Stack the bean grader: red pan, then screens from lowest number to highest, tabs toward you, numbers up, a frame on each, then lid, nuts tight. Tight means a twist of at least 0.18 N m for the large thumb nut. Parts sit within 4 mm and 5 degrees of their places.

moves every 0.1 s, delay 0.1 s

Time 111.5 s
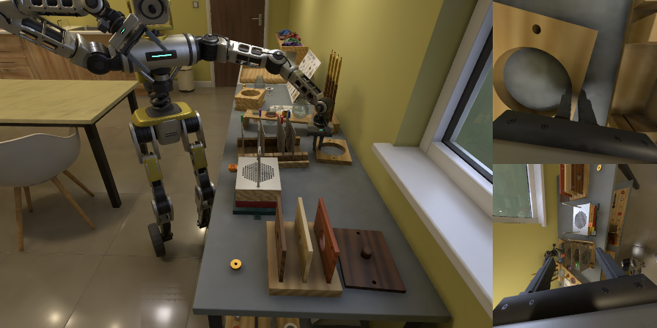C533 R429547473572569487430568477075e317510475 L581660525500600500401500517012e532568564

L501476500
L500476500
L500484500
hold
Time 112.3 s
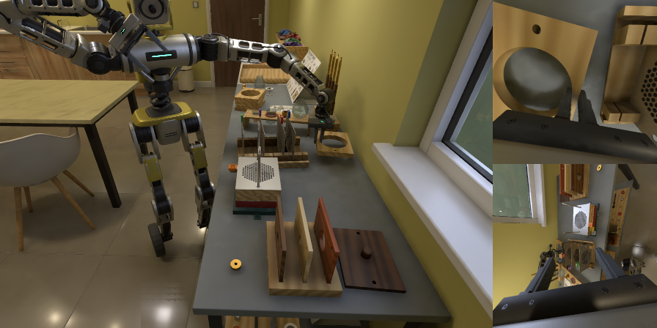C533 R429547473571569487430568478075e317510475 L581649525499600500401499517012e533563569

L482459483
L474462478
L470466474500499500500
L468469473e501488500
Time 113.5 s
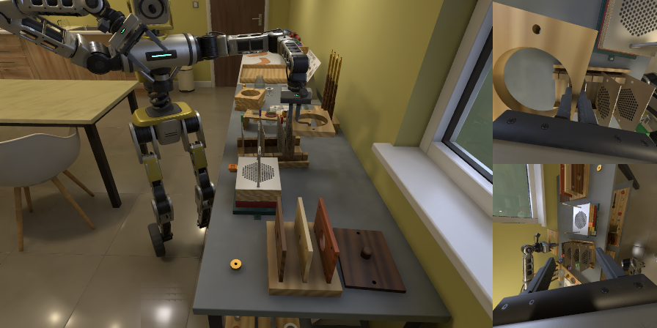C533 R429547473572569487430568478075e317510475 L542608493501600500401501512012e534548566

L466472471500499500500e495484473
L466471471
L466471471499499500500
L466471472
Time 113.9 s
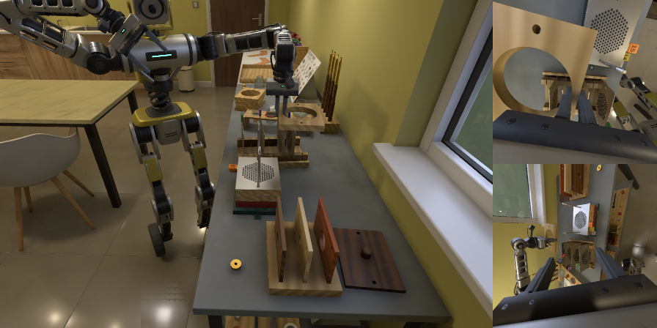C533 R429547473571569487430568478075e317510475 L527596480500600500401500510012e532541554

L467471472500499500500
L466471471500499499500
L466472471500499499500
L466472471499499499500
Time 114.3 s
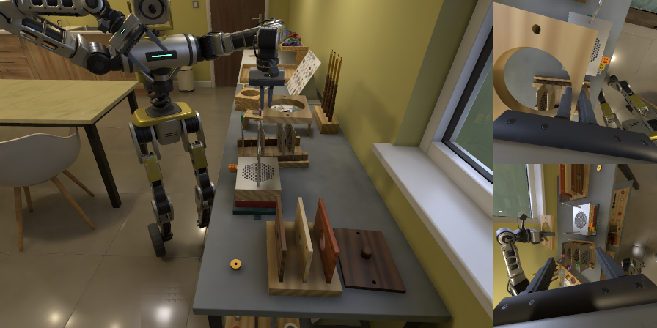C533 R429547473571569487430568478075e317510475 L512584468500600500400500509012e526535541

L465475470499499500500
L464482469500499500500e474487467
L467502471500499499500e476494470
L473523476499499499500
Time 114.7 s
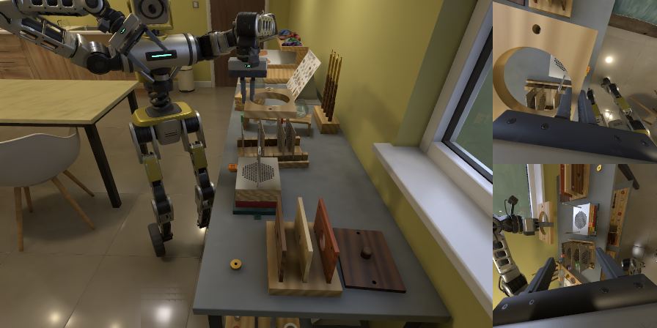C533 R429547473572569487430568477075e317510475 L497575455500600500400500507012e516530526

L484537486499499500500
L494540494
L499534499500499499500
L500524500
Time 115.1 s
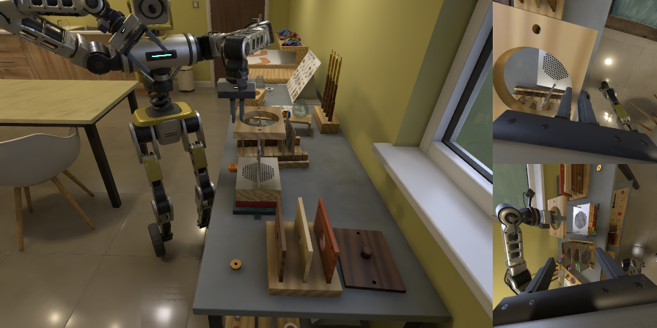C533 R429547473571569487430568478075e317510475 L490590450500600499400500505012e512535519

L500511500
L500503500500500500500
hold
hold
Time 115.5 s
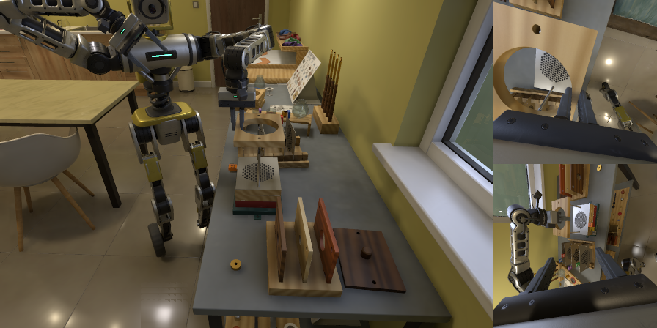C533 R429547473572569487430568478075e317510475 L490595450500600499400500505012e513538519

L501501500500500499500
L501503500
L501504500
L500504500
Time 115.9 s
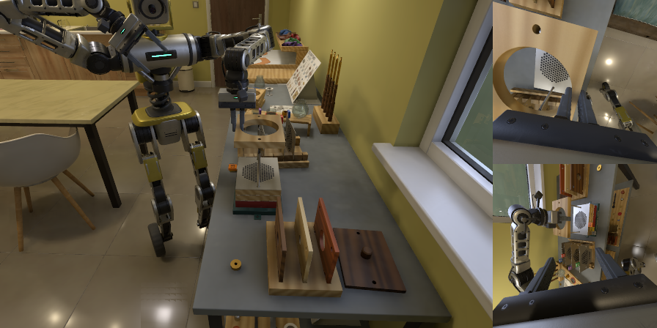C533 R429547473572569487430568478075e317510475 L491596450500600499400500505012e513538518

L500504500
L500504501
L500504501
L500505500
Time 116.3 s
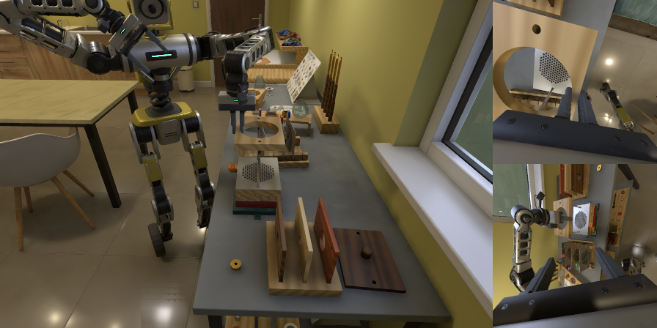C533 R429547473572569487430568478075e317510475 L491598450500600499400500505012e513539518

hold
hold
hold
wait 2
L500515500
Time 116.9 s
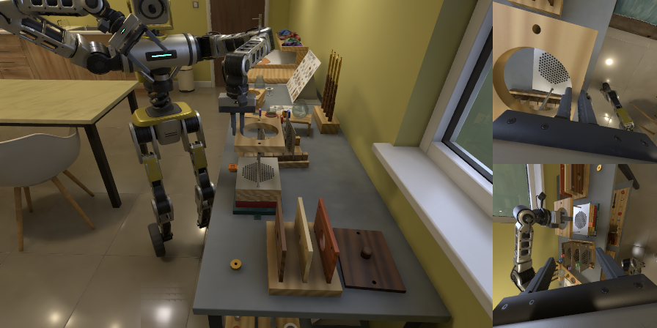C533 R429547473572569487430568478075e317510475 L491599450500600500400500505012e513540518

L500533500
L500545500
L500546500
L500546501
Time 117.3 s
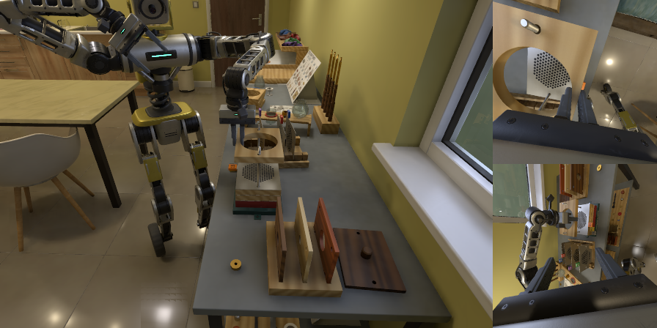C533 R429547473571569487430568478075e317510475 L490611450500600500400500505012e513546517

L500542501
L500533501
L500523500
L500515500
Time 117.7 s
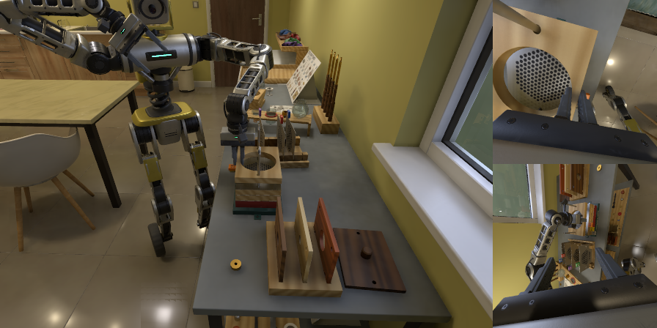C533 R429547473571569487430568478075e317510475 L491630450500600500400500505012e512555516

L500510500500500500516
L500505500
hold
hold
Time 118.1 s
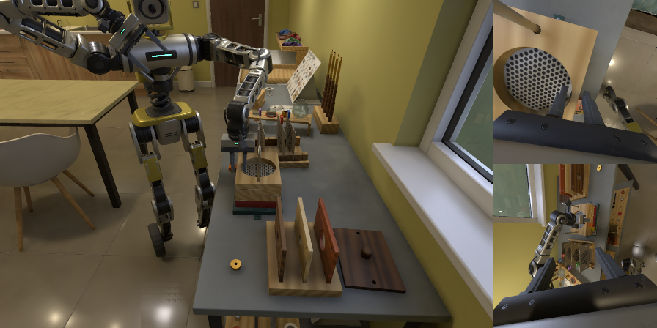C533 R429547473572569487430568477075e317510475 L490635450500600500400500505028e512558515

hold
hold
R500500500500500500471 L500483500
Re499500500 L500467500499499500540e504479504
L500464499496494503540
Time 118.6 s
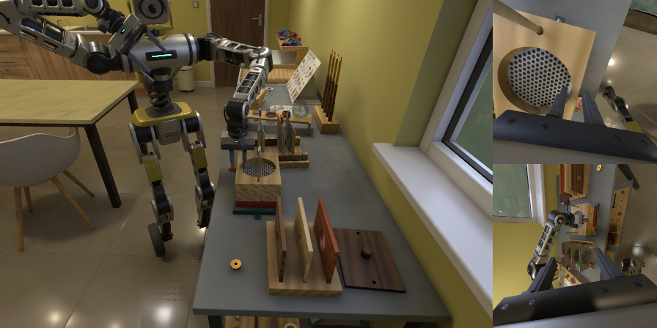C533 R429547472572569487430568478055e317510475 L491630450500600499400500505028e512556516

L499470499493489506535
L499472497491486507500
L498472496491486508500
L498472497491486509500
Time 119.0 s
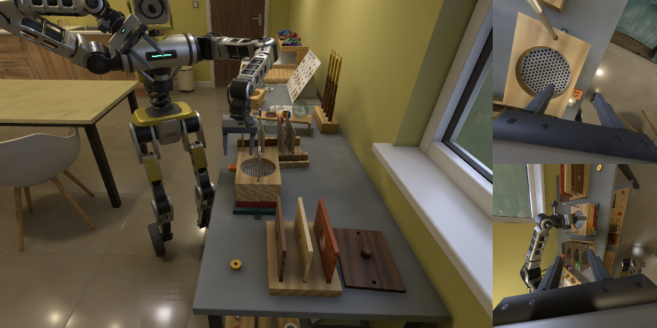C533 R429547473572569487430568477046e317510475 L490616449493599488401492489075e517549521

L498472498491486509500
L499472498492486510500
L499472499493486511500
L499473501493487511500
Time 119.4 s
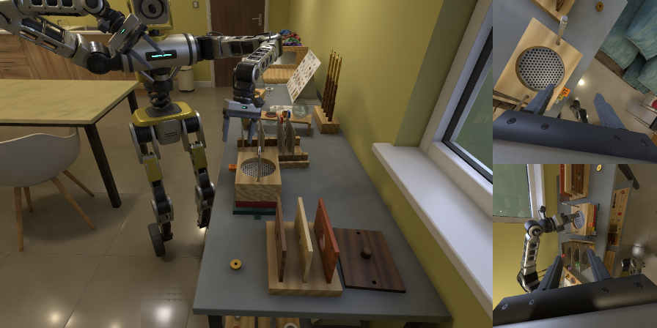C533 R429547473572569487430568477046e317510475 L489604448483595473408475470075e523546529

L501473503493487511500
L502474506493487512500
L503474509493488512500
L505477513494488513500
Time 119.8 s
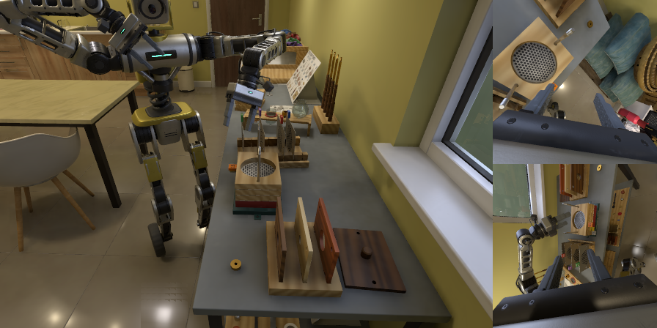C533 R429547473572569487430568477046e317510475 L490592450474587459421456457075e527545539

L506480516494488513500
L507485519495489514500
L508488521495489514500
L508491522495489515500
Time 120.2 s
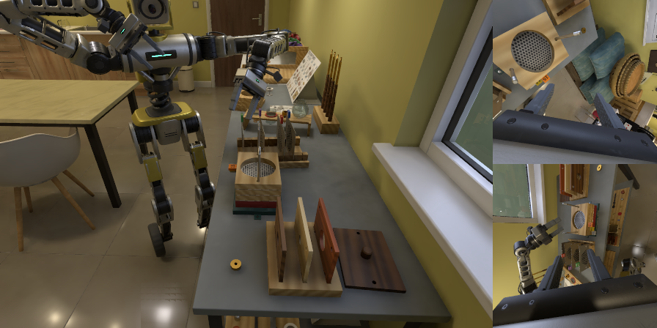C533 R429547473572569487430568477046e317510475 L493584457465577447441438449075e532546553

L508494523495490515500
L509497523496491515500
L509498523496491516500
L509498523496491516500
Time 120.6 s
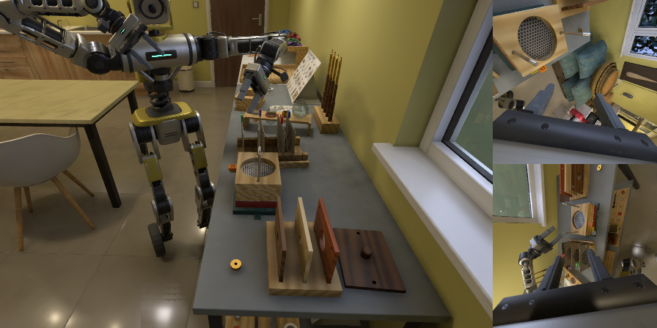C533 R429547473572569487430568477046e317510475 L497582467458565436465424446075e534551571

L510498524496492516500
L510498523497493517500
L509498523497493517500
L509499523497494517500
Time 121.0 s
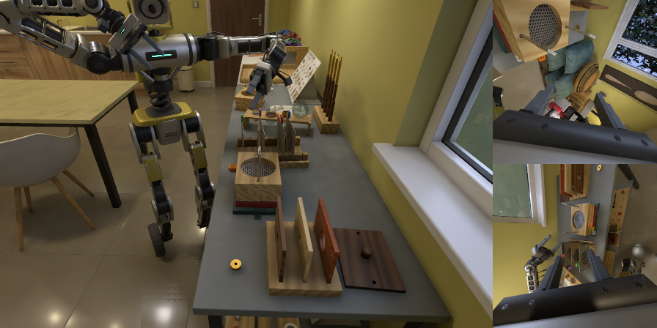C533 R429547473572569487430568478046e317510475 L501581477452550427492415447075e531554587

L509501523497494517500
L507505521497495517500
L506507517498496515500
L504505509499498509500
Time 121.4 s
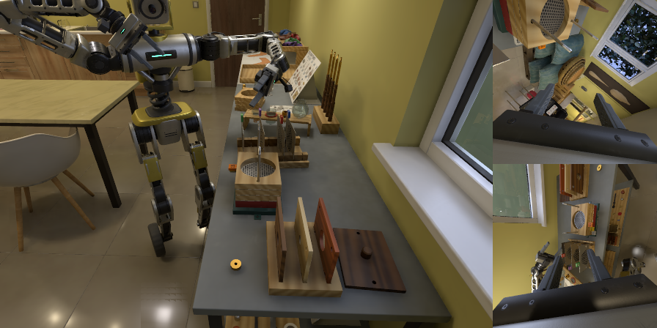C533 R429547473572569487430568477046e317510475 L504582487448534421518414451075e527554600

hold
hold
hold
B500500501
B500500508
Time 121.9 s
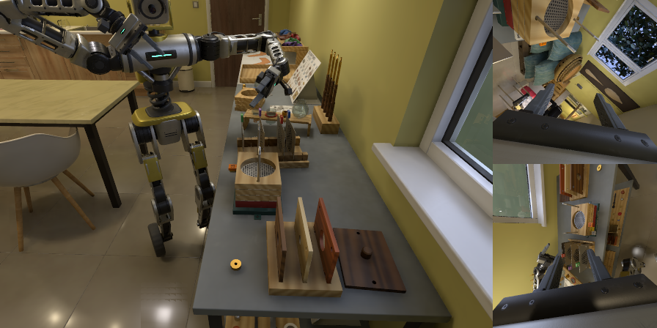C533 R429547473572569487430568478046e317510475 L505583488448531421523415452075e526554602

B500500520
L500500501 B500500535
L501500502 B500500548
B500500559
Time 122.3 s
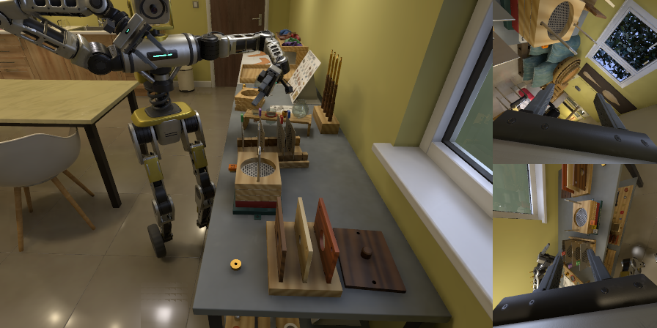C533 R433547474572569491432568474046e322510470 L509583494452531418525415453075e523554609

R501500500 B500500566
B500500571
B500500573
B500500572
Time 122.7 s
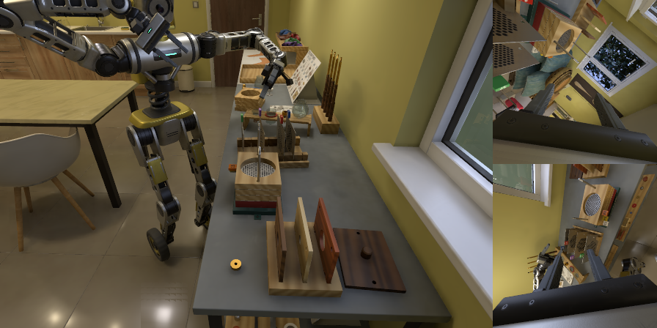C533 R448547481573569505438568461046e340510456 L519583516469531410534415459075e509554631

B500500567
B500500559
B500500549
B500500537
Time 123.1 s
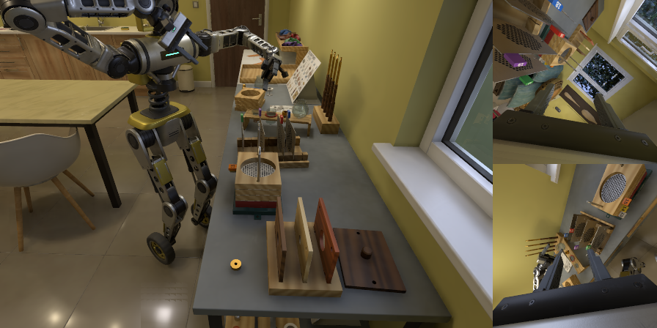C533 R462547492570569519447568449046e361510445 L524583540488531406542415467075e492554651

R499500500 B500500522
L500500499 B500500508
R499499499 L500500498
hold
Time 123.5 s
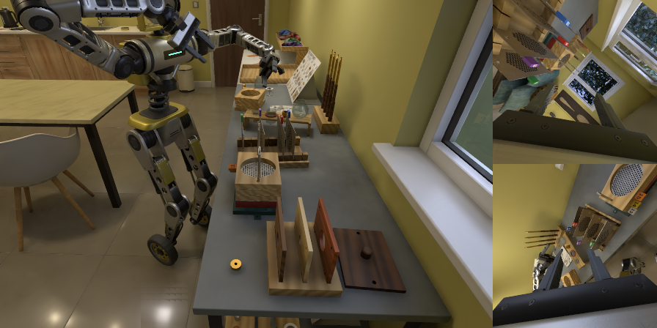C533 R467547496568569525451568445046e369510442 L525583549495531405544415470075e484554657

R500500500
hold
hold
R502501501499500500500
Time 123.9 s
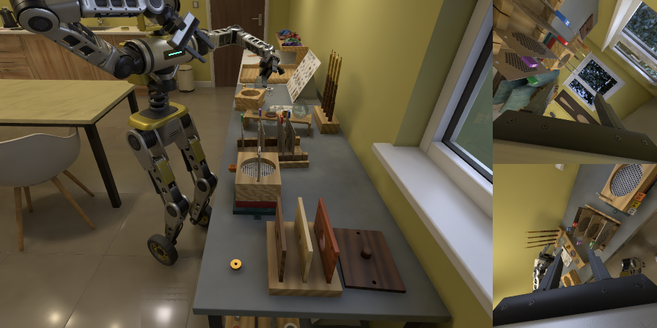C533 R466547496569569525451568445046e369510442 L525583548495531405544415470075e484554657

R515505505495497499500e519493501
R529510509491494497500e538491501
R539519512489493497500e549488504
R542526513488492496500
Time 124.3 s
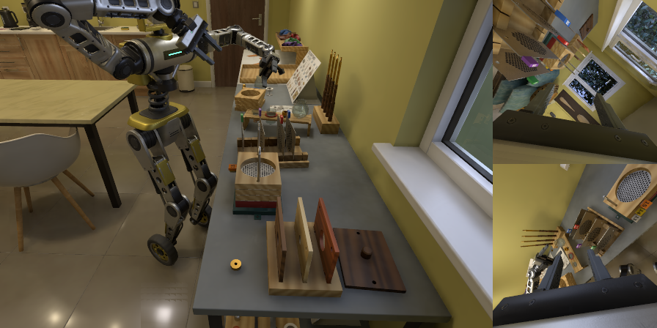C533 R475550499569569522456564437046e377508442 L525583548495531405544415470075e484554657

R542529514487491496500
R541530514486491496500
R542531513486492497500
R542532513486492497500e551498527
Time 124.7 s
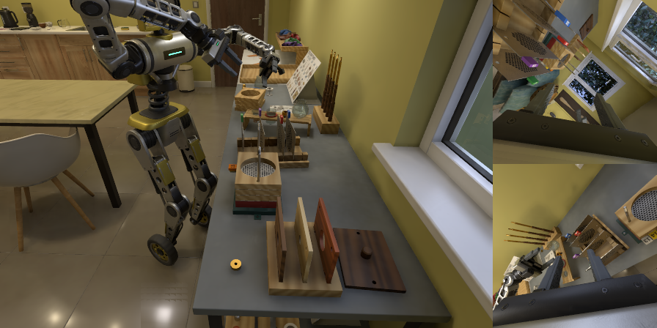C533 R493563505569570517468551420046e400502449 L525583548495531405544415470075e484554657

R542532512486491497500e549504527
R541532512486491497500e548510526
R541531512486492497500e546514527
R541531513486491497500e543517529
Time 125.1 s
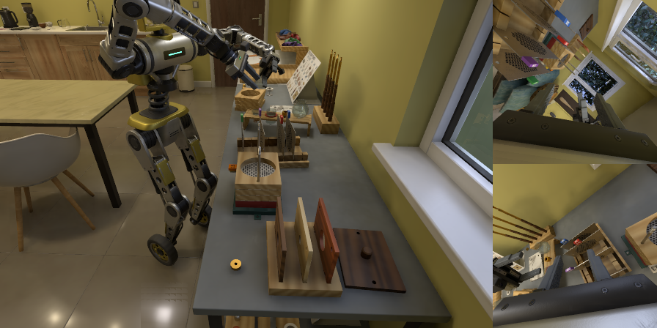C533 R511577510570571512481534408046e423504460 L525583548495531405544415470075e484554657

R541532513486491498500
R540532513486491498500
R538534511486492498500e534531525
R534536509486492498500e531542514
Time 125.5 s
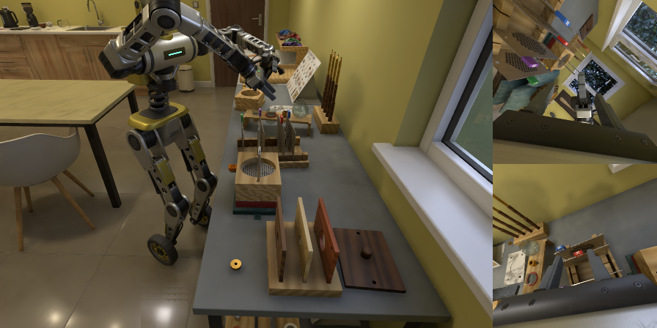C533 R529591516570571507495514401046e440512473 L525583548495531405544415470075e484554657

R524536505489493499500e524545502
R513531501493495499500e515538495
R505518499496498499500e507523495
hold
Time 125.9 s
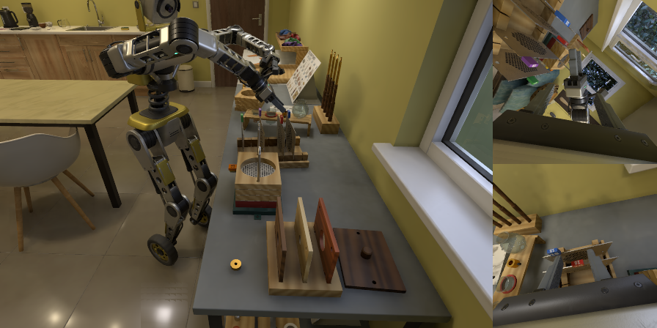C533 R537606518570571503504501400046e451530476 L525583548495531405544415470075e484554657

hold
R500500499
R500502499
R500513501500500499500
R500523502e505521497
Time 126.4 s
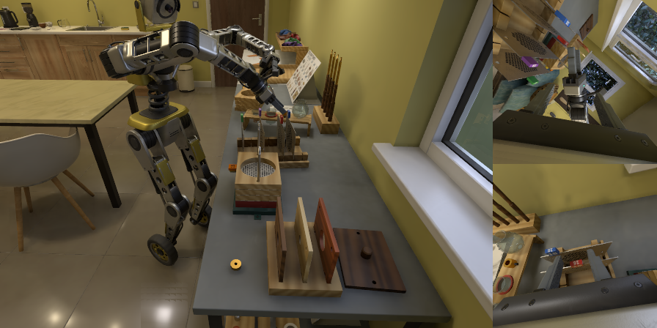C533 R537606518571571502504500400046e452532475 L525583548495531405544415470075e484554657

R500524502500500499500e504527493
R500519500
R500515500
R500511500
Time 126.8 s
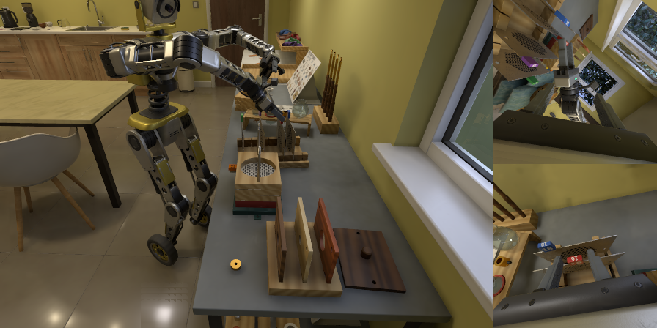C533 R537616518571570502504500400046e453541473 L525583548495531405544415470075e484554657

R500506500
hold
hold
R500500500500500500460
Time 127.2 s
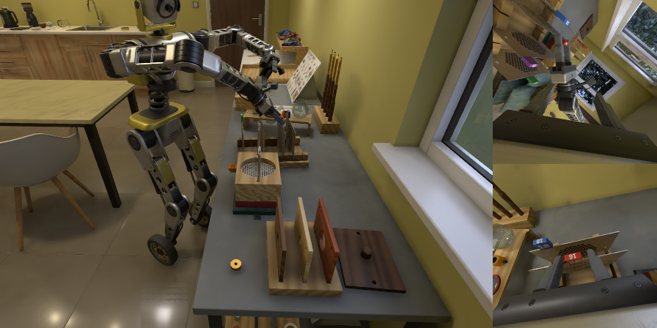C533 R537619518572570502504500400046e454543474 L525583548495531405544415470075e484554657

R500500500500500500460
R500500500500500500465
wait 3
R501496500
R502492500
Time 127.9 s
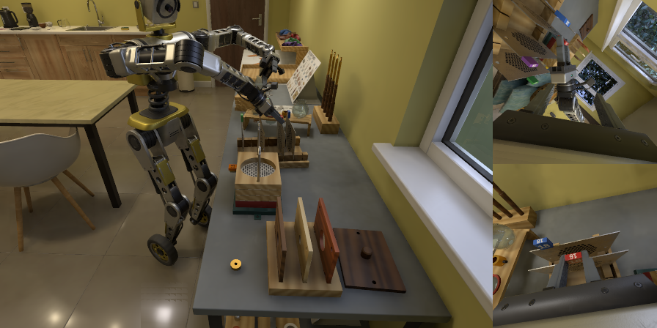C533 R537619519572570502504500400026e454543474 L525583548495531405544415470075e484554657

R502487500
R501485500
R501480500
R500476500
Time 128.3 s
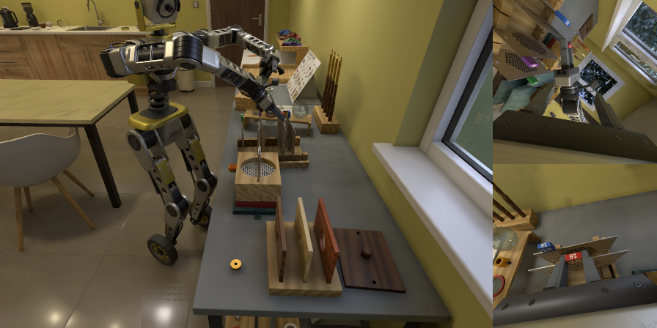C533 R538614518571570502504500400026e453540474 L525583548495531405544415470075e484554657

R499471500
R498471500
R498481500
R499493500
